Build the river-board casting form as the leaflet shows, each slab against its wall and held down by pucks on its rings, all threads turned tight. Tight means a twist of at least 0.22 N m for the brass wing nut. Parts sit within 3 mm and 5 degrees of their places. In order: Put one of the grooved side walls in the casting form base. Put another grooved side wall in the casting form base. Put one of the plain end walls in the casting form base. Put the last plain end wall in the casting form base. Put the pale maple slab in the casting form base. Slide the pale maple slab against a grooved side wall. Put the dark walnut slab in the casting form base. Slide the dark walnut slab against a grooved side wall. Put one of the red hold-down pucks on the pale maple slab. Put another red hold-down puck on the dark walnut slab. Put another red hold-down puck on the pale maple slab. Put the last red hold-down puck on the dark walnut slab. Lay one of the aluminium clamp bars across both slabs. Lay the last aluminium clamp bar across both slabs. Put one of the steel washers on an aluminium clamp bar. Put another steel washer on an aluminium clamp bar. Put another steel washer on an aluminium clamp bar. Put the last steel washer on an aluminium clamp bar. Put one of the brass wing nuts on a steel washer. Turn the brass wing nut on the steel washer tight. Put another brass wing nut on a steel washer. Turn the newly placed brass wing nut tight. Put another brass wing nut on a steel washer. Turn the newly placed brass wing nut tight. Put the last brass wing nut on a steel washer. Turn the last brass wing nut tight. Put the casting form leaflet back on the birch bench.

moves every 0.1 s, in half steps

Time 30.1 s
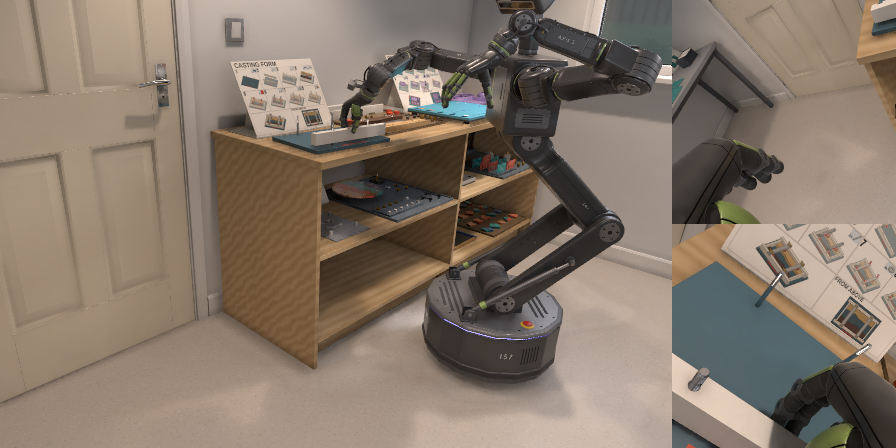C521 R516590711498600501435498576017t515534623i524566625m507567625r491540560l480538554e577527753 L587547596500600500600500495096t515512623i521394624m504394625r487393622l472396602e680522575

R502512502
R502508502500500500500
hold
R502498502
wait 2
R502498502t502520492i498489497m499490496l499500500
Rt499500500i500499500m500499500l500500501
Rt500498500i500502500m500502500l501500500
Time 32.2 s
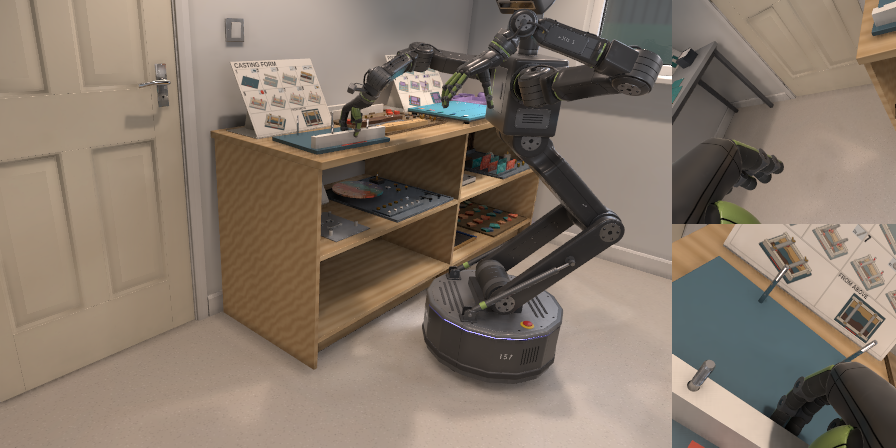C521 R515591711499600501435498576033t515523624i523571625m506571625r490540565l478539558e577529753 L587547596500600500600500495096t515512623i521394624m504394625r487393622l472396602e680522575

R502458502
R502446500r500500501
R502446500
R502454502
R502466502
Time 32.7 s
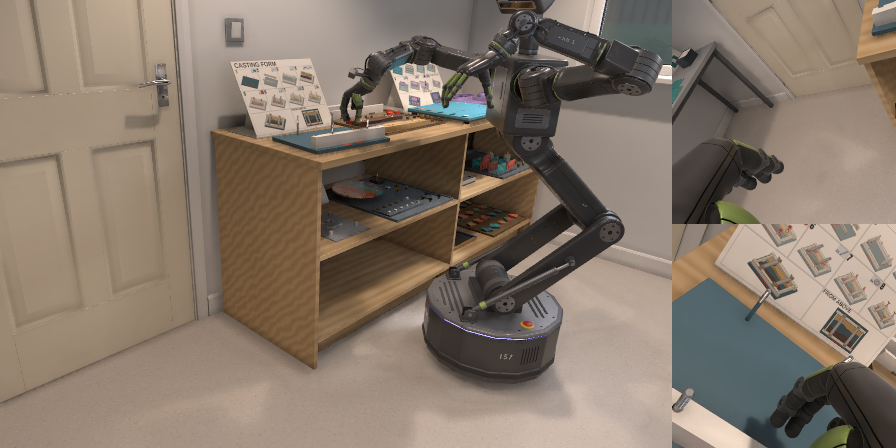C521 R516579711498600501435498576033t515523624i523571625m506571625r490540566l478539559e578523754 L588547596500600500600500495096t515512623i521394624m504394625r487393622l472396602e680522575

R500476502
R502486502
R502492502
hold
hold
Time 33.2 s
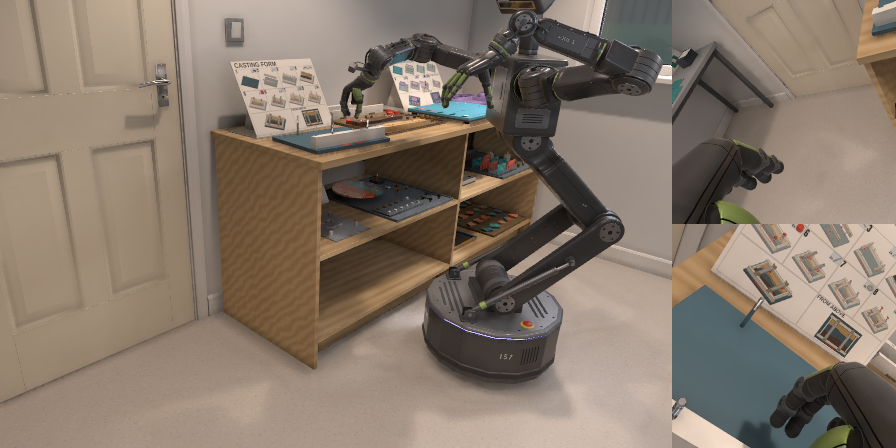C521 R516575711498600501435498576033t515523624i523571625m506571625r490540566l478539559e579521754 L587547596500600500600500495096t515512623i521394624m504394625r487393622l472396602e680522575

hold
hold
R502500502
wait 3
B503500504
B512501516
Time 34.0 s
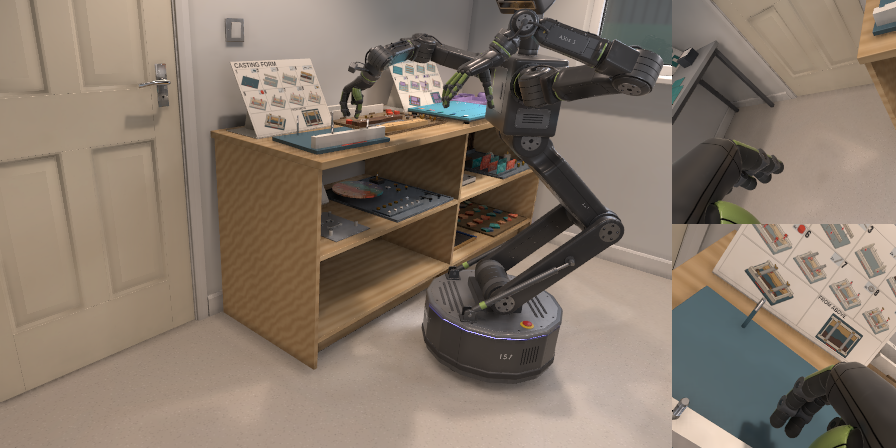C521 R515575710498600501435498576033t515523624i523571625m506571625r490540566l478539559e578521753 L588546595500600500600500496096t515512623i521394624m504394625r487393622l472396602e680522575

R500500500 B525502533
B536502548
B544503559
B548504564
B548505564
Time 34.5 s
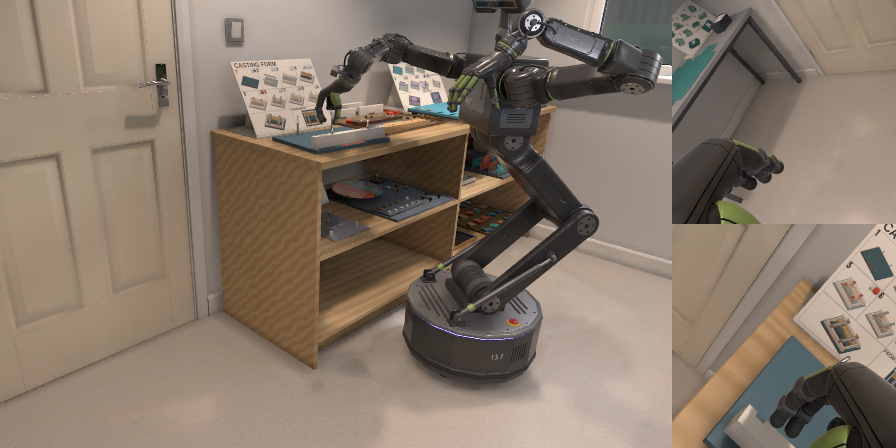C521 R493576678498600501421498561033t515523624i523571625m506571625r490540566l478539559e550522735 L588547581500600500599500517096t515512623i521394624m504394625r487393622l472396602e683522579

B544504559
B536503549
R506496505500500500500 B525502534
R505494507 B512501516
hold
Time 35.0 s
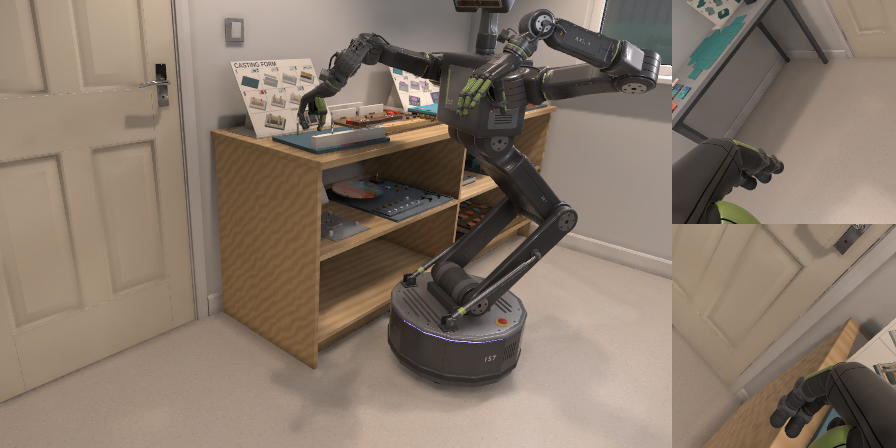C521 R484576654499600501413498550033t515523624i523571625m506571625r490540566l478539559e529521716 L590547570500600500595500530096t515512623i521394624m504394625r487393622l472396602e686522583

hold
hold
hold
hold
hold
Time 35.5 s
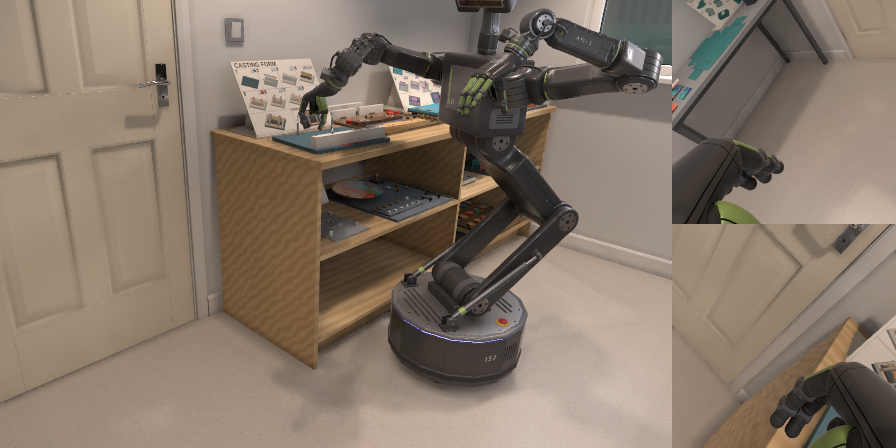C521 R484576655499600501413498550033t515523624i523571625m506571625r490540566l478539559e529521716 L591547571500600500596500530096t515512623i521394624m504394625r487393622l472396602e685522582

hold
hold
R505498527
R506498555500502500500
R507498581
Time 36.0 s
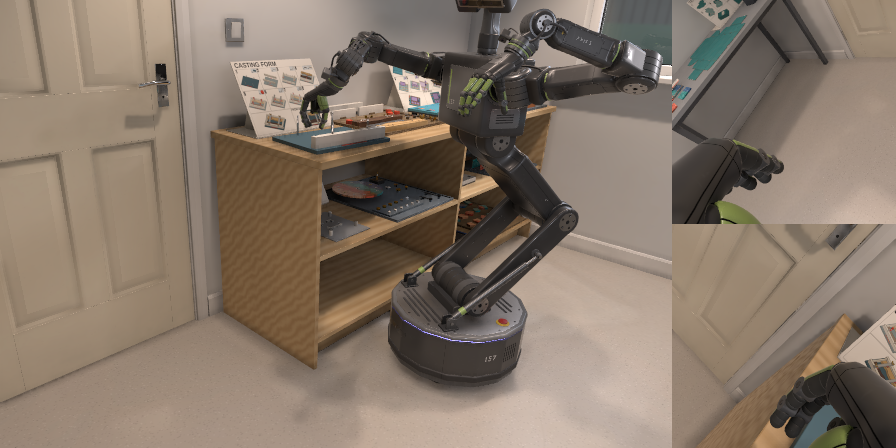C521 R485576663498600501414498551033t515523624i523571625m506571625r490540566l478539559e527521722 L591547571500600500596500530096t515512623i521394624m504394625r487393622l472396602e685522582

R509500598498502500500
R511500606498504500500e489486599
R511498606e498486596
R511500606502504498500e504492597
R511500606e509496598
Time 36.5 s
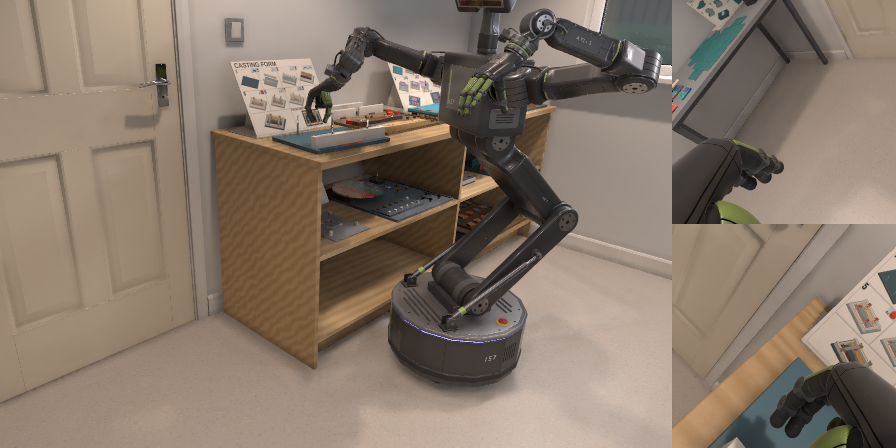C521 R488576691498600500415498553033t515523624i523571625m506571625r490540566l478539559e525518749 L591547571500600500596500530096t515512623i521394624m504394625r487393622l472396602e685522582

R510500608500504498500e515500598
R510500608e523502599
R512502608500504500500e530504598
R510500608500504500500e536508596
R510500608e542514593
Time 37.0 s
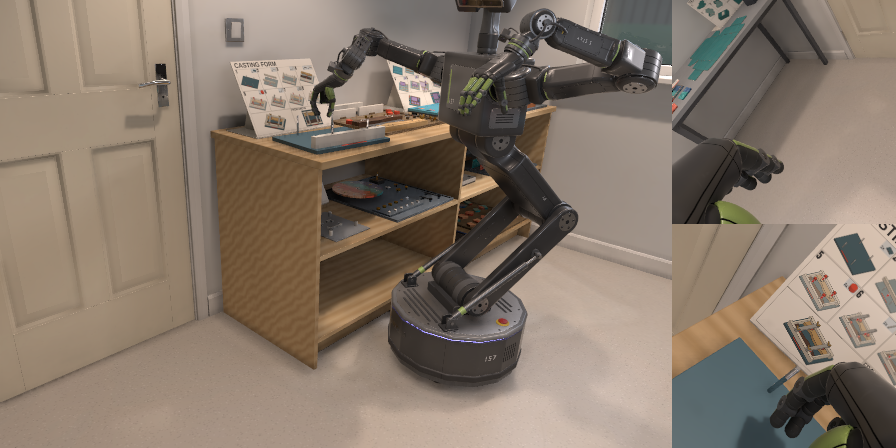C521 R490577721498600500417499556033t515523624i523571625m506571625r490540566l478539559e532519777 L591547571500600500596500530096t515512623i521394624m504394625r487393622l472396602e685522582

R511502606500504498500e549518590
R511502606e555520586
R510502608500504500500
R508500608
R508502608502504500500
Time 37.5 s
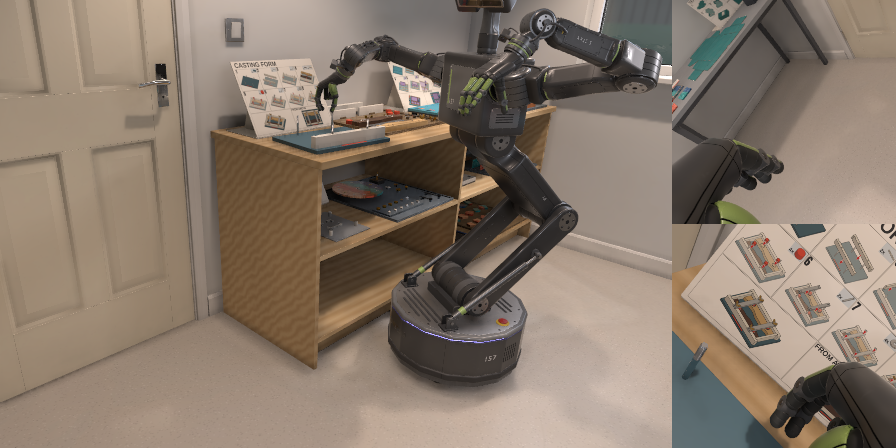C521 R493577750498600500419499558033t515523624i523571625m506571625r490540566l478539559e548526802 L591547571500600500596500530096t515512623i521394624m504394625r487393622l472396602e685522582

R511500606
R511500606500504500500
R509500604
R507500601502502500500
R507500603502502498500
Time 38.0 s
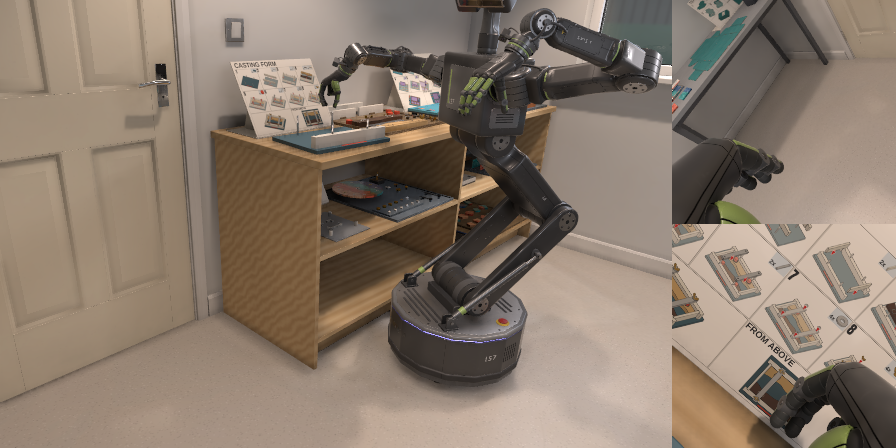C521 R496577779498600500420498560033t515523624i523571625m506571625r490540566l478539559e569537817 L591546571500600500596500530096t515512623i521394624m504394625r487393622l472396602e685522582

R509500606500504500500
R510500608500504500500e567544517
R510500608502504500500
R509502604500504500500
R509502604500504500500
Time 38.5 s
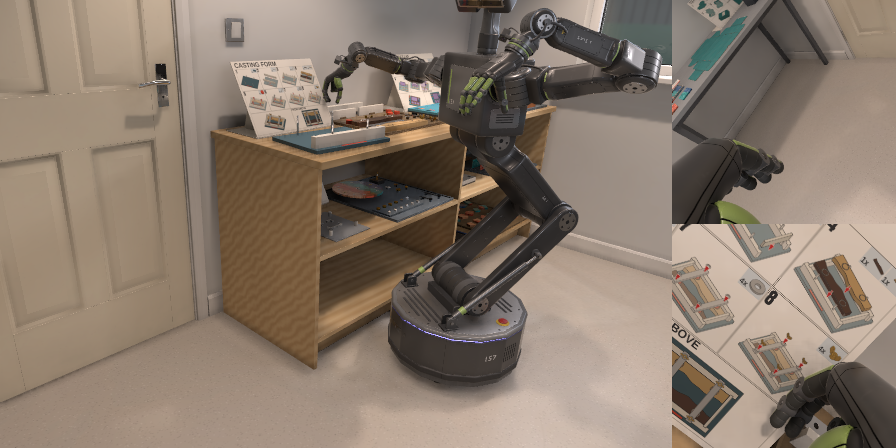C521 R499578809499600500423499563033t515523624i523571625m506571625r490540566l478539559e587548822 L591546571500600500596500530096t515512623i521394624m504394625r487393622l472396602e685522582

R509502606500504500500
R509502606502504500500e532522501
R509502606502504500500e522524498
R509500604500504500500
R509502604500504500500
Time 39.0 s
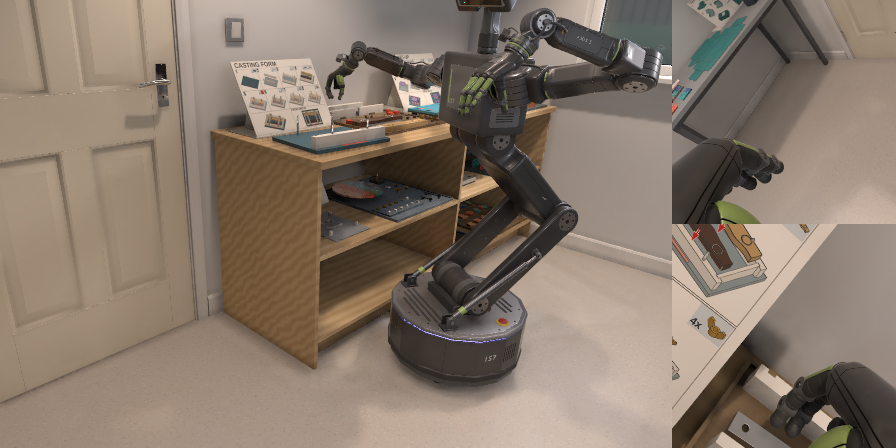C521 R502578836499600500425499566033t515523624i523571625m506571625r490540566l478539559e594553822 L591546571500600500596500530096t515512623i521394624m504394625r487393622l472396602e685522582

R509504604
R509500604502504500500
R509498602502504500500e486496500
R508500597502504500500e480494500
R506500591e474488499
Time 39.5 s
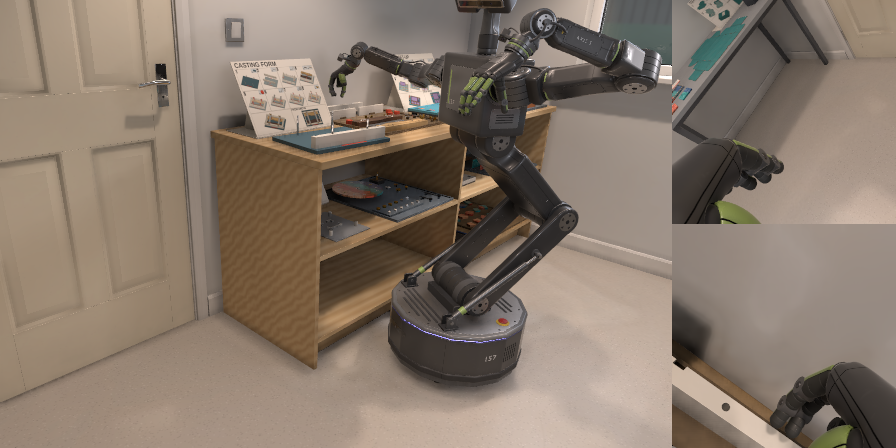C521 R506580868499600500427500568033t515523624i523571625m506571625r490540566l478539559e592552822 L591546571500600500596500530096t515512623i521394624m504394625r487393622l472396602e685522582

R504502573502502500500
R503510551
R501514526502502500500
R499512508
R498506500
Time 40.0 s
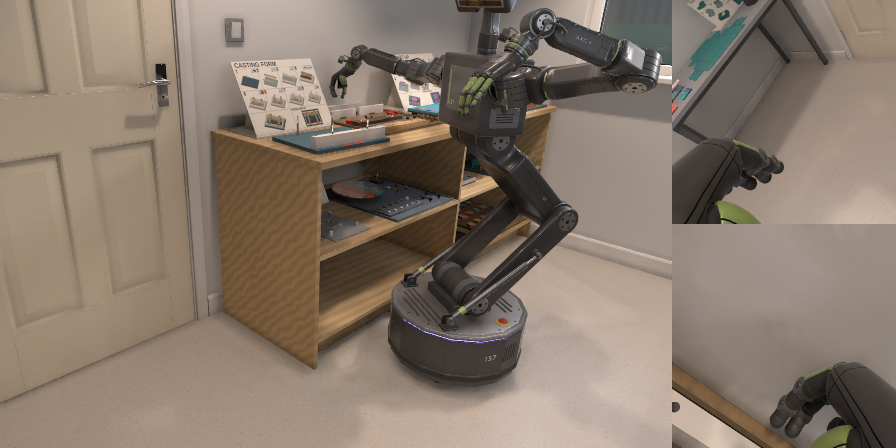C521 R507583878499600500428499569033t515523624i523571625m506571625r490540566l478539559e588549822 L591546572500600500596500530096t515512623i521394624m504394625r487393622l472396602e685522582

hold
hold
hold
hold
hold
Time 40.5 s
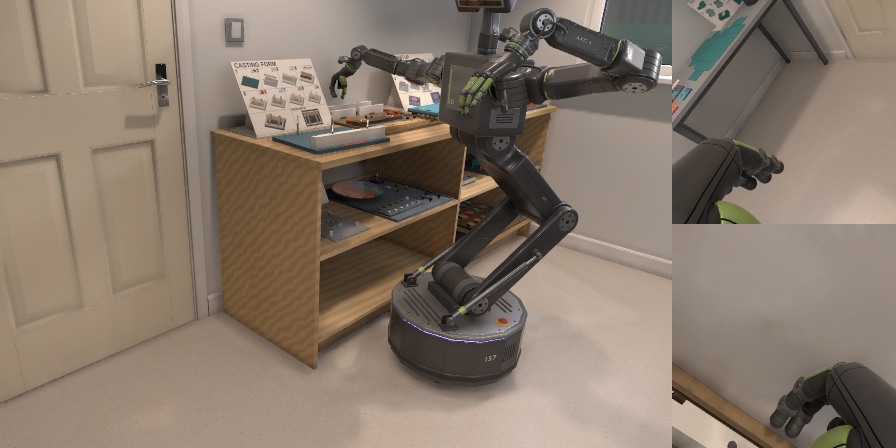C521 R507583878499600501428499569033t515523624i523571625m506571625r490540566l478539559e588549822 L591546572500600500596500530096t515512623i521394624m504394625r487393622l472396602e685522582

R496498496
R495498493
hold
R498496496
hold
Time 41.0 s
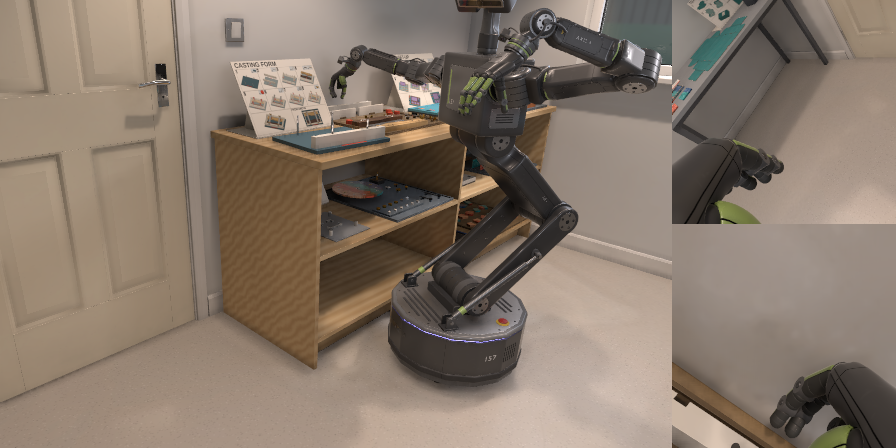C521 R506583877499600501428499569033t515523624i523571625m506571625r490540566l478539559e588549822 L591546572500600500596500530096t515512623i521394624m504394625r487393622l472396602e685522582

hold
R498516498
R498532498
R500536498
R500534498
